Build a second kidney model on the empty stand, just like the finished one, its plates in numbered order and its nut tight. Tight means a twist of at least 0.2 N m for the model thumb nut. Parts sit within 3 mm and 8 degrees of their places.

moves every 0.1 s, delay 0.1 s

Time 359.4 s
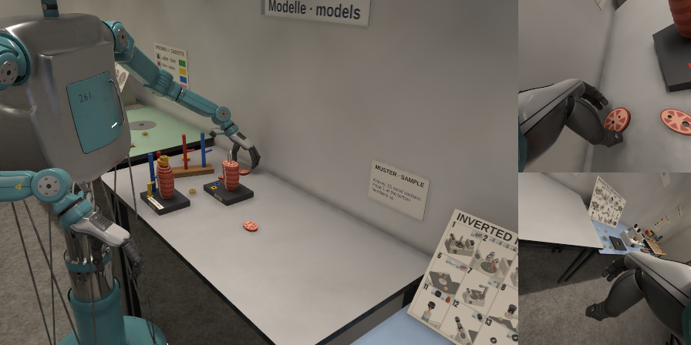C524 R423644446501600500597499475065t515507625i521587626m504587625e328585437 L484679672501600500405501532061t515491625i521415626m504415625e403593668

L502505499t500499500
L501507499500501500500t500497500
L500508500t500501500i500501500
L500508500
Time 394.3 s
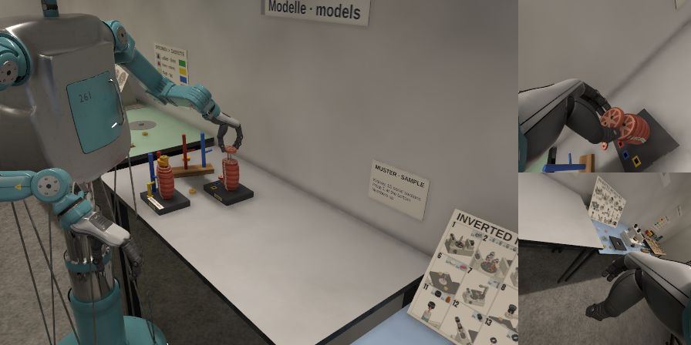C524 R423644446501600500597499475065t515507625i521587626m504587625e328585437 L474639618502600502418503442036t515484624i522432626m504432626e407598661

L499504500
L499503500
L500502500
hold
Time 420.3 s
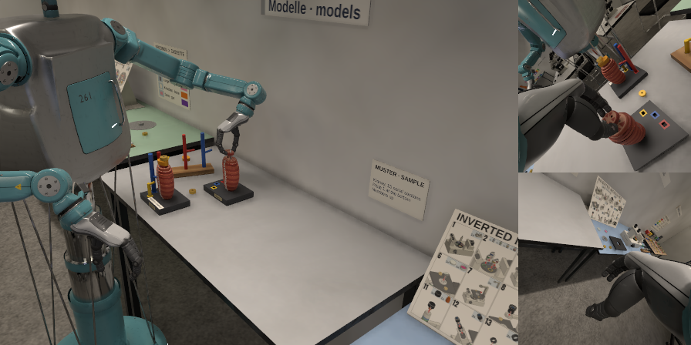C524 R423644446501600500597499475065t515507625i521587626m504587625e328585437 L471642618499600498581502558024t515475625i521437625m505436626e430583656

hold
hold
L500501500
hold
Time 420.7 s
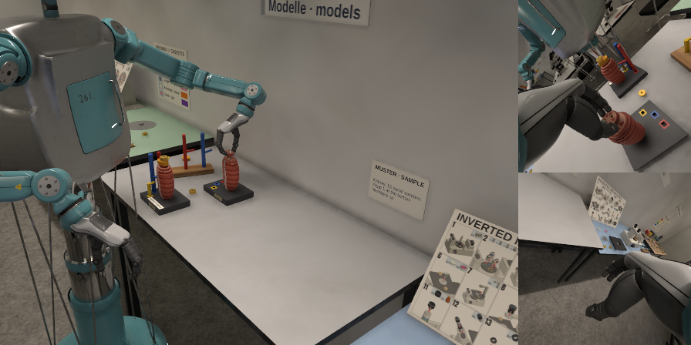C524 R423644446501600500597499475065t515507625i521587626m504587625e328585437 L471642618499600498581502558024t515475625i521437625m505436626e431583655

L500500500
L500500500
L500503500
L500507500
L500509500
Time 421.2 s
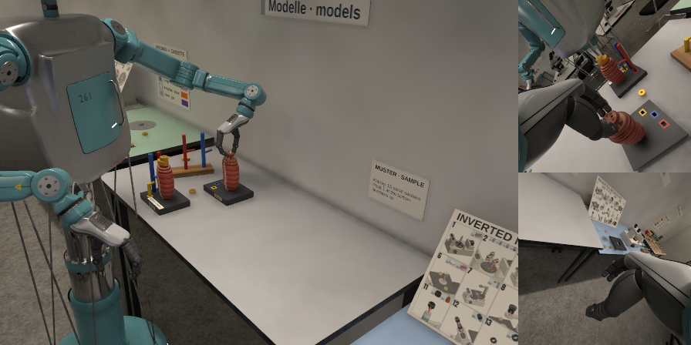C524 R423644446501600500597499475065t515507625i521587626m504587625e328585437 L471644619499600498581502559024t515475625i521437625m505436626e431584655

L500508500
L500505500
hold
hold
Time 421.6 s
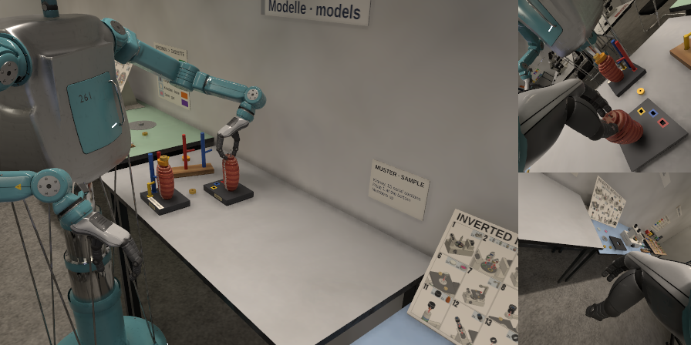C524 R423644446501600500597499475065t515507625i521587626m504587625e328585437 L471646619499600498581502558024t515475625i521437625m505436626e431584654

hold
Lt501493499i500504499m500503499
Lt500499500i500501500m500501500
Lt500501500i500499500m500499500
Lt500501500i500498500m500498500
Lt500502500i500497500m500497500
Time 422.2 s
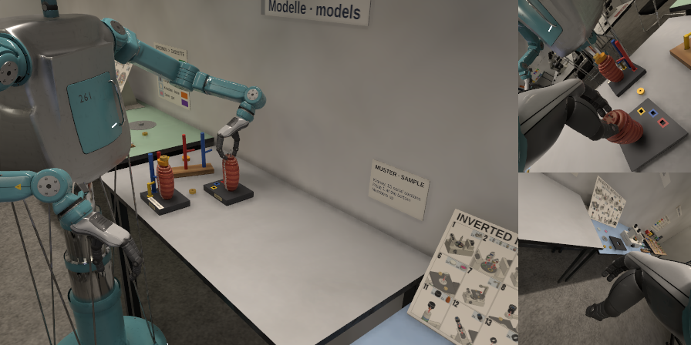C524 R423644446501600500597499475065t515507625i521587626m504587625e328585437 L471646618499600498581502558026t515477625i521436626m504436626e431584654

Lt500502500i500497500m500497500
Lt500507500i500490500m500490500
Lt500504500
hold
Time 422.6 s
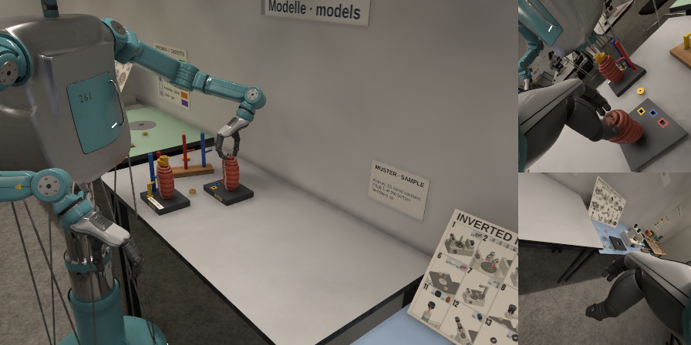C524 R423644446501600500597499475065t515507625i521587626m504587625e328585437 L471646619499600498581502558038t515482625i521428626m504428626e431584654

hold
Lt500499500
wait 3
L500496500
L500489499
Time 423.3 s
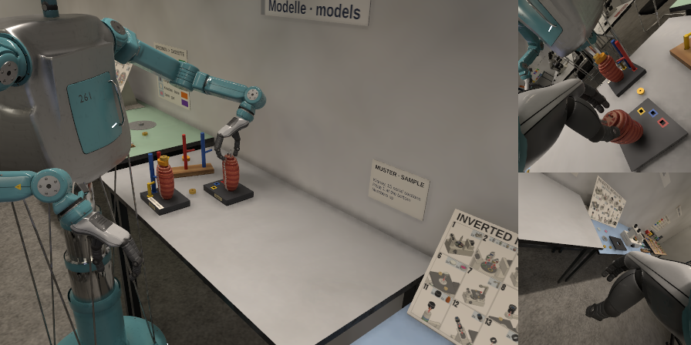C524 R423644446501600500597499475065t515507625i521587626m504587625e328585437 L471646618499600498581502558042t515482625i521424626m504424626e431584654

L500481499501500499500
L500475500
L500475501501500499500
L500480500
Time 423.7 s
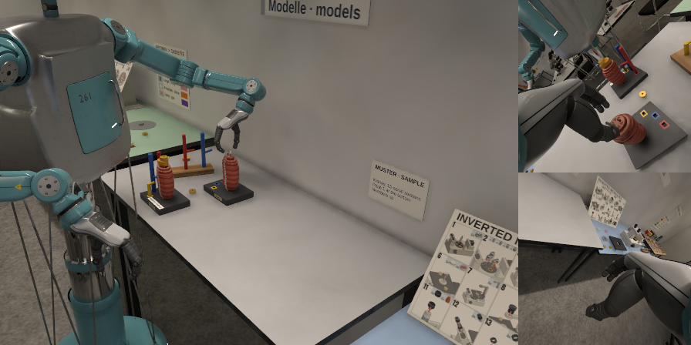C524 R423644446501600500597499475065t515507625i521587626m504587625e328585437 L471636618500600499581500558042t515482625i521424626m504424626e430581657

L500488500
hold
hold
hold
L499500502500497500500
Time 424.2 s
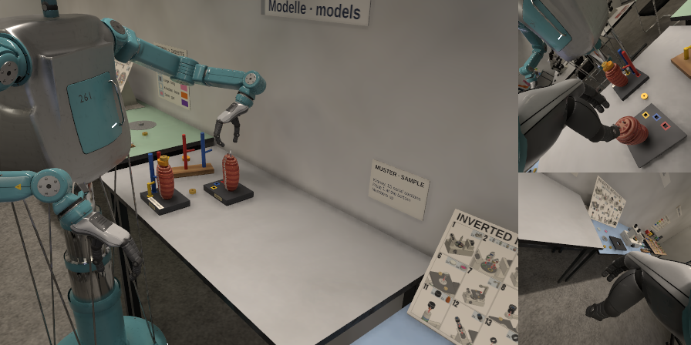C524 R423644446501600500597499475065t515507625i521587626m504587625e328585437 L471633618500600500581500559042t515482625i521424626m504424626e430580658

L497499505500494500500
L495499508500490500500
L494499511500487500500t500501500
L493499513500484500500
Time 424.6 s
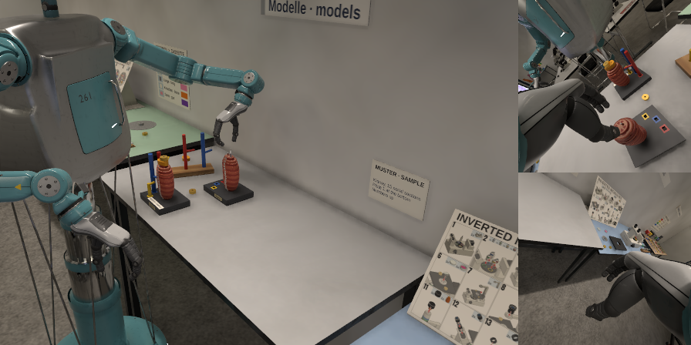C524 R423644446501600500597499475065t515507625i521587626m504587625e328585437 L470633621500600500574500567042t515482625i521424626m504424626e426579663

L492499514500482500500i500499500
L491499515500482500500
L491498515499482500500m500499500
L492498515499482500500
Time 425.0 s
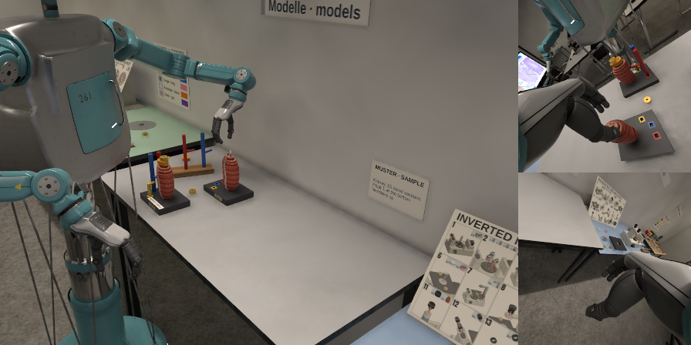C524 R423644446501600500597499475065t515507625i521587626m504587625e328585437 L467632627500600500555499584043t515482625i521424626m504424626e417576672

L492498514500482500500t500501500
L492499514500481500500
L492499515499481500500i500499500e482472518
L492498515499482500500
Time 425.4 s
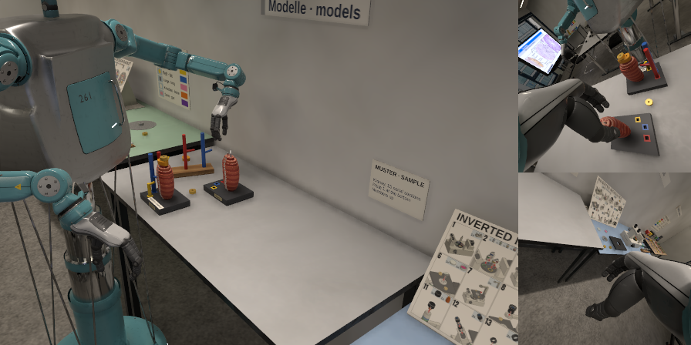C524 R423644446501600500597499475065t515507625i521587626m504587625e328585437 L463632633500600500530500596045t515483625i521424626m504423626e409566681

L492497515500482500500t500501500m500499500
L491498514500482500500
L492498513500483500500
L495499508500489500500
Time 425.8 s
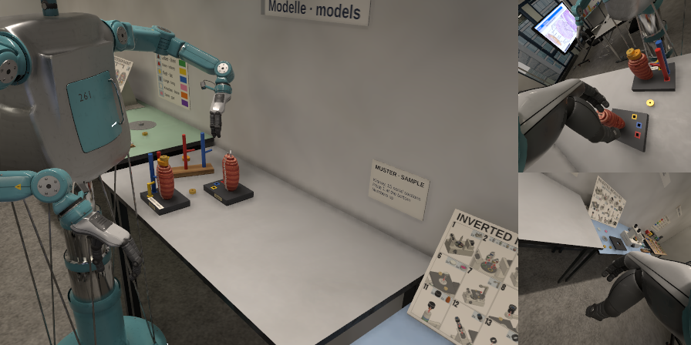C524 R423644446501600500597499475065t515507625i521587626m504587625e328585438 L460631639500600500503500600046t515484625i521423626m504422626e404550686

hold
L500500500
hold
hold
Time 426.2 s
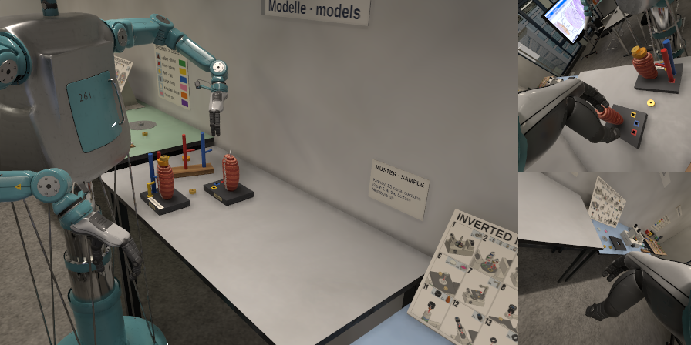C524 R423644446501600500597499475065t515507625i521587626m504587625e328585438 L459631640500600500497500600046t515484625i521423626m504422626e404547686

hold
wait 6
Le500501501
hold
Re501500500 Le498504501
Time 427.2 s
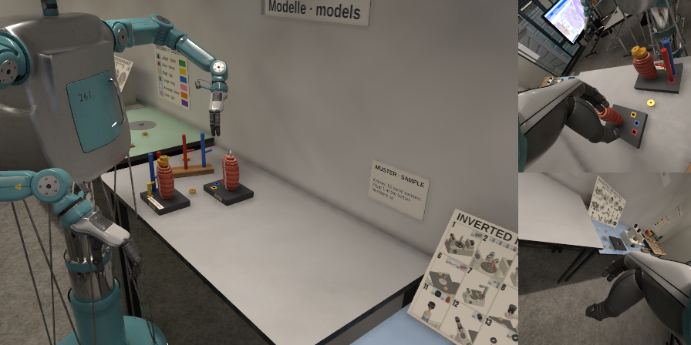C524 R423644446501600500597499475065t515507625i521587626m504587625e328585438 L459630640500600500497500600046t515484625i521423626m504422626e404547686

hold
hold
hold
hold
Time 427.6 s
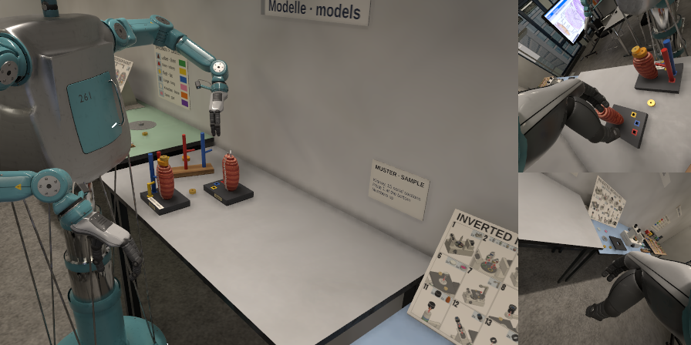C524 R423644446501600500597499475065t515507625i521587626m504587625e328585437 L459630640500600500497500600046t515484625i521423626m504422626e403548686

hold
hold
L500500501500499500500i500499500e499500500
Re500501500 L497500506500493500500e487504504
Re500501501 L493499512499486500500e475506507
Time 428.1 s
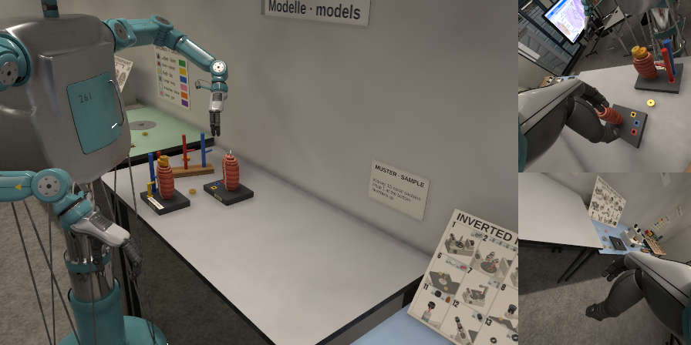C524 R423644446501600500597499475065t515507625i521587626m504587625e328586437 L459631641500600500495500600047t515484625i521422626m504422626e403548686

L490499518499479500500e463507509
L484502522498474500500
L479506524497470500500
L475508524496468500500
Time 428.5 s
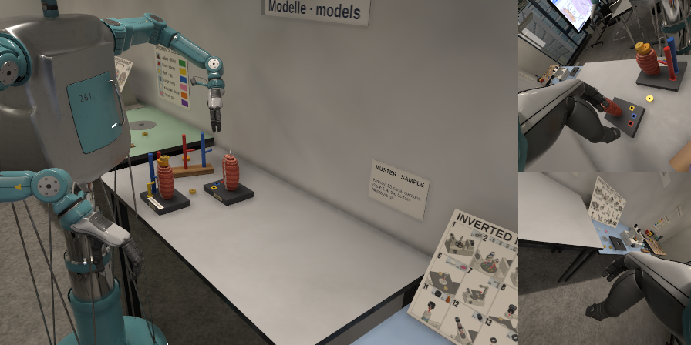C524 R423644446501600500597499475065t515507625i521587626m504587625e328586437 L456629649501600503475498597047t515484625i521422626m504422626e392547689

L476508522496472500500
L481504522498479500500
L485502523500482500500e467499499
L486501524500482500500e469500497
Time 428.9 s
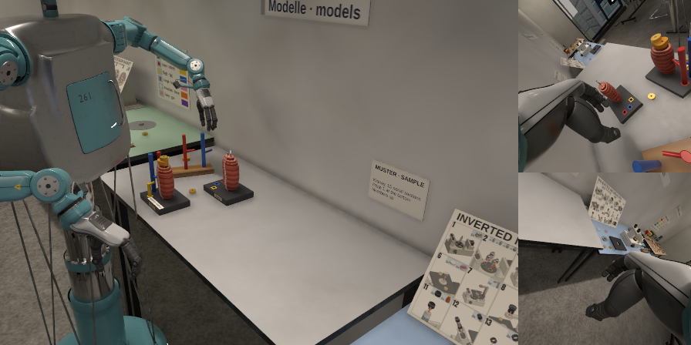C524 R423644446501600500597499475065t515507625i521587626m504587625e328586437 L447631659501600499442501582047t515484625i521422626m504422626e374550690

L485500524500482500500e471498497
L485500523500482500500e474495496
L485501523501482500500e475495495
L485501523500481500500
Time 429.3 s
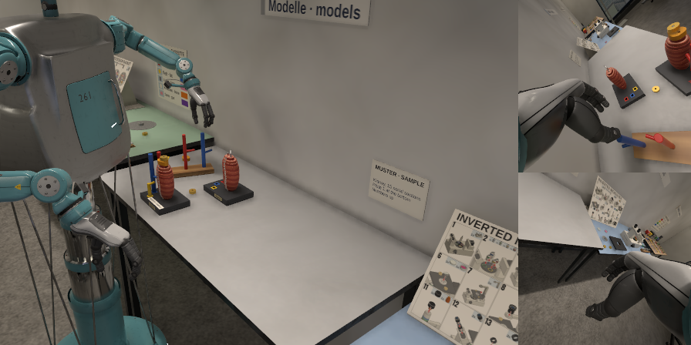C524 R423643446501600500597499475065t515507625i521587626m504587625e328585438 L441632669501600500423501563047t515484625i521422626m504422626e362548688

L484501523500481500500
L484501523500482500500
L485501523500482500500
L485502524500482500500
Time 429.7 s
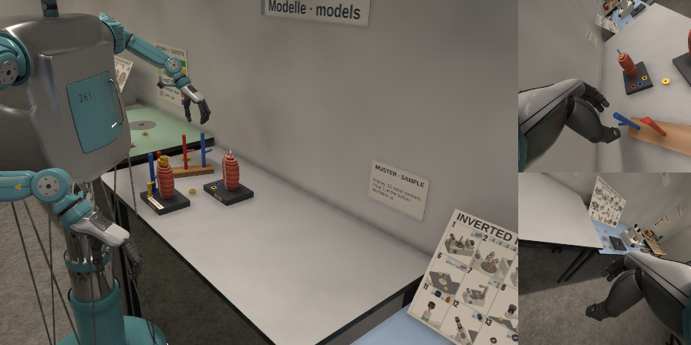C524 R423644446501600500597499475065t515507625i521587626m504587625e328586438 L434632679501600499408501540047t515484625i521422626m504422626e353545686

L485502524500482500500
L485502524500481500500
L484503523500481500500
L485505523501482500500
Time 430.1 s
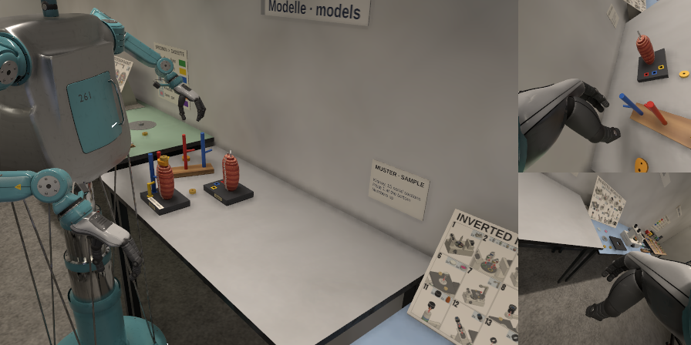C524 R423644446501600500597499475065t515507625i521587626m504587625e328586438 L428633689501600499401501513047t515484625i521422626m504422626e349541684

L486512523501482500500
L487521522500482500500
L487531520500483500500
L488537518500484500500
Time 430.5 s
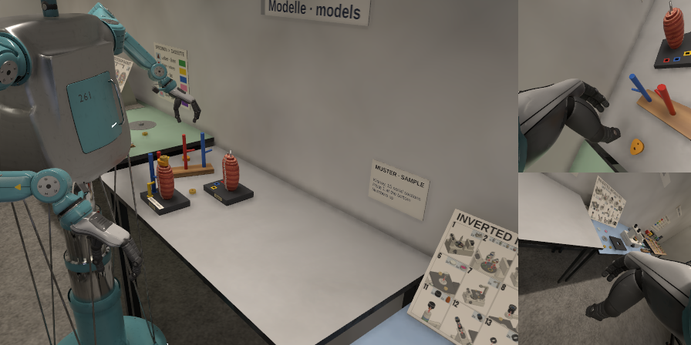C524 R423644446501600500597499475065t515507625i521587626m504587625e328586438 L422641698501600500401501487047t515484625i521422626m504422626e354538685

L489542516500486500500
L491542515501487500500e536518510
L496527516503491501500e556501510
L499516509e572492507
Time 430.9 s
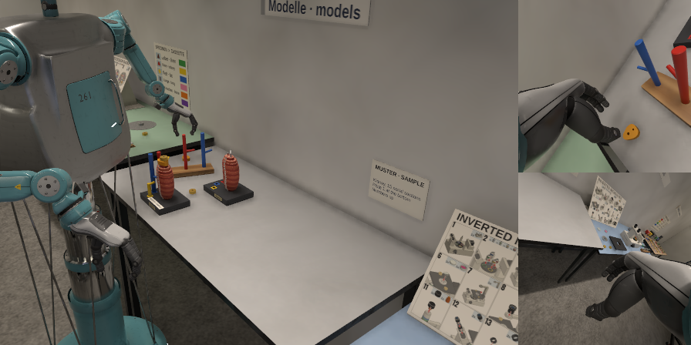C524 R423643446501600500597499475065t515507625i521587626m504587625e328586437 L418657705501600502405502469047t515484625i521422626m504422626e369543689

L499516497499499500500e564501502
L498516495498499500500e541510499
L499514499500499500500
L499512501500498500500
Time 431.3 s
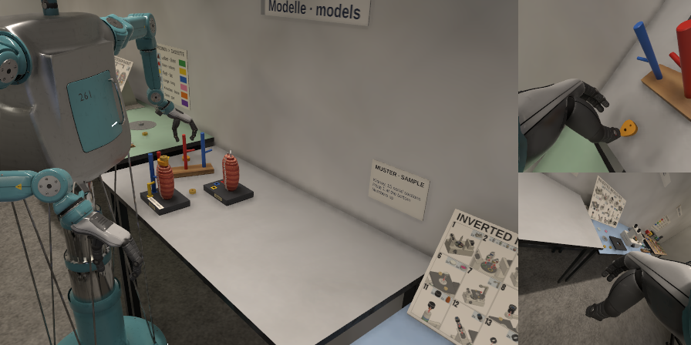C524 R423644446501600500597499475065t515507625i521587626m504587625e328585438 L418663704501600500405501468047t515484625i521422626m504422626e389545690

L500511501
L501516501
L501523501e526526492
L500525500e522528491
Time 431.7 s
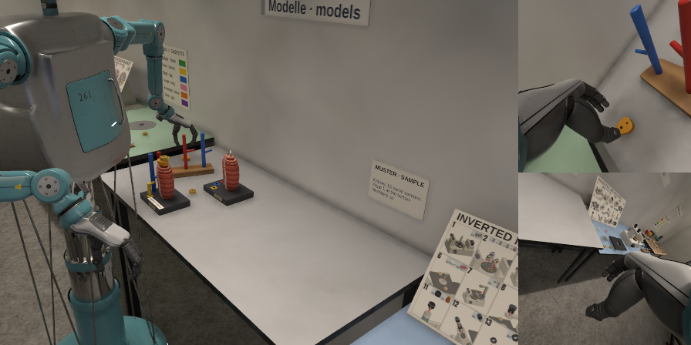C524 R423644446501600500597499475065t515507625i521587626m504587625e328585438 L418670705501600500406501466047t515484625i521422626m504422626e398553687

L500521500e514523493
L500514500501499500500e508516495
L501509500e503509497
L500504500
